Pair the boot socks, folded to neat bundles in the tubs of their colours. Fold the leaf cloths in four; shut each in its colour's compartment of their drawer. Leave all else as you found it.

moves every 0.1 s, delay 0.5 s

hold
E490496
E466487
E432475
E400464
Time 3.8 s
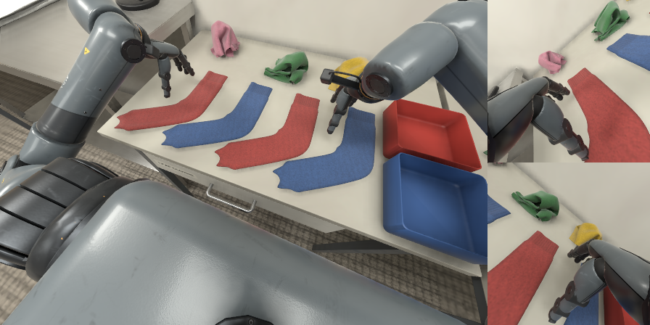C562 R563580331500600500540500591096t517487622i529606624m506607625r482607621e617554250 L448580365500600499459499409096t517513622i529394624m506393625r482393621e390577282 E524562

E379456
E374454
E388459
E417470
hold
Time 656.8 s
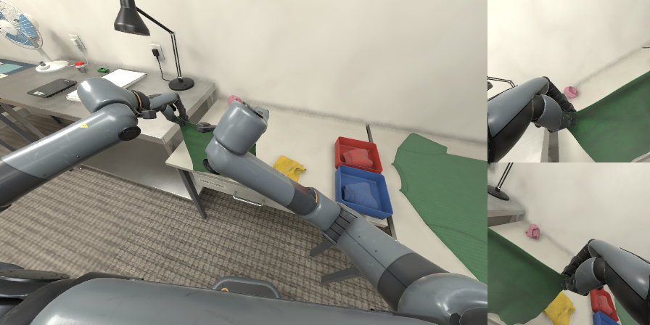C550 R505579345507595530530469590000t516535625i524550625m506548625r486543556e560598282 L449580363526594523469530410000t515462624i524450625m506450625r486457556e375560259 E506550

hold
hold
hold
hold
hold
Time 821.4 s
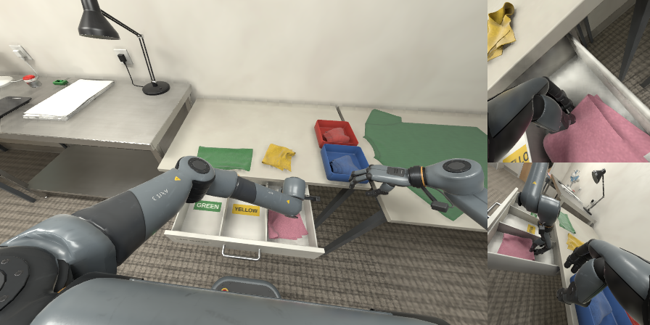C550 R605625324485598511419482556042t516517623i526576625m506576625r487540567e625566224 L548676329497594465490465407000t517460623i524443625m506444624r487458559e468580304 E506550

Li500501500
hold
hold
L500496502502500500500i500499500
L499492504504500500500t500501500m500499500
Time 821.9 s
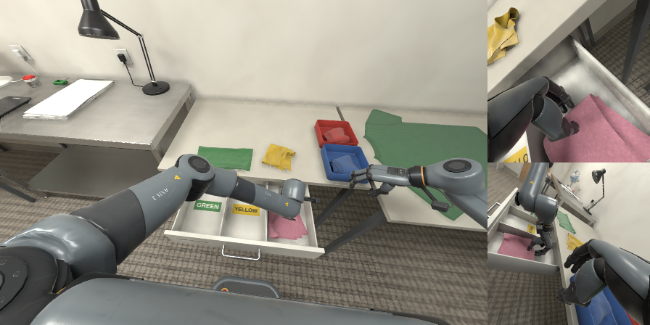C550 R605625324485598511419482556042t516517623i526576625m506576625r487540567e625566224 L548676330497595469490468406028t517475624i526431624m506431624r487460567e468579304 E506550

L499489504506499499500
L500487502507500499500i500499500
L500485501507500499500
L500484500506500500500t500501500
L500485498505500500500
L500485497504500499500m500499500
L499486496504500499500e497490505
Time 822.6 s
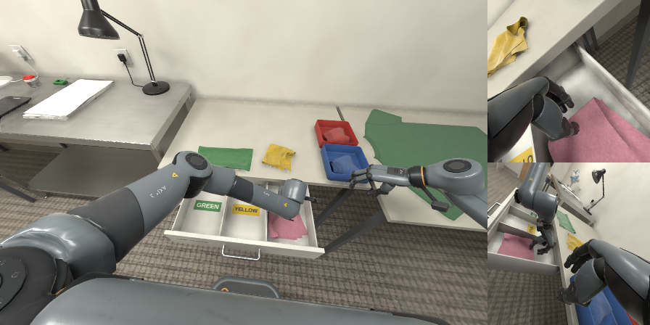C550 R605625324485598511419482556042t516517623i526576625m506576625r487540567e625566224 L548672331498597475490475404029t517476624i526431624m506430625r487460567e466577305 E506550

L499488495504500500500
L499491495
L500493496501500500500
L500496498501500500500
hold
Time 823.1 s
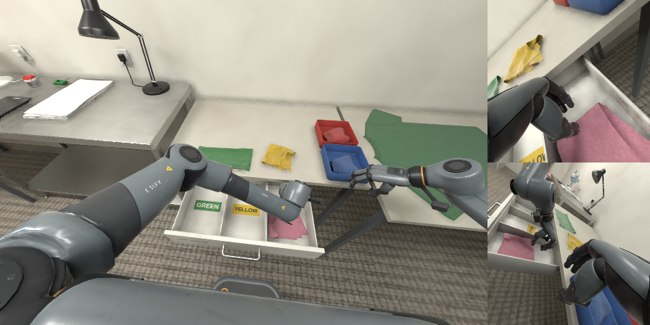C550 R605625324485598511419482556042t516517623i526576625m506576625r487540567e625566224 L548664331499599485490485402031t516477624i526430624m506430625r487460567e463574308 E506550

hold
hold
L499490499502501500500i500499500
L499478498504502499500t500501500
L498468499507503499500
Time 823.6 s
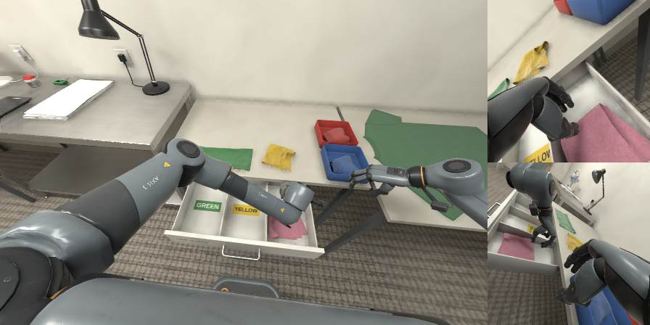C550 R605625324485598511419482556042t516517623i526576625m506576625r487540567e625566224 L547660329499599489490489401031t516477624i526430624m506429625r487460567e463571309 E506550

L497463499508504499500i500499500m500499500e491478509
L495464499509505499500
L493470500508505499500t500502500i500499500m500499500
L490477502507507499500i500499500m500499500
L487482504505511499500t500502500i500498500m500498500
L482485508504514499500e471481505
